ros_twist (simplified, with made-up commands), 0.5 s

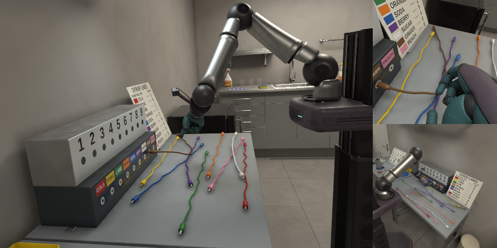R 576 -45 132, 49 -7 -87, -15 -99 0, 15, tips 17 26 106, 17 68 107, 6 43 74, -10 40 66, -21 39 60. Base. Camera 481 1029 416, 7 -97 -21, -100 -5 -7

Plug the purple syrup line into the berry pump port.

twist: {linear: {x: 0.004, y: 0.004, z: -0.002}, angular: {x: 0.00, y: 0.01, z: 0.00}}
gripper: {position: 0.015}
thumb: {thumb_x: 0.000, thumb_y: 0.000, thumb_z: 0.000}
index: {index_x: 0.000, index_y: 0.000, index_z: 0.000}
middle: {middle_x: 0.000, middle_y: 0.000, middle_z: 0.000}
ring: {ring_x: 0.000, ring_y: 0.000, ring_z: 0.000}
little: {little_x: 0.000, little_y: 0.000, little_z: 0.000}
cmd_vel: {linear: {x: 0.161, y: 0.125}, angular: {z: 0.000}}
